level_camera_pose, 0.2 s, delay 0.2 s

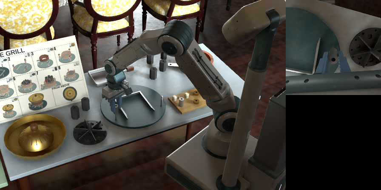R -79 1172 1344, 0 100 0, -71 0 -71, 21. Base. Camera 1259, 2 63 77, 100 -3 0
R480793586500600500429500429021 B500500500

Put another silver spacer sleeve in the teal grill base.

R480800586500600500429500429017
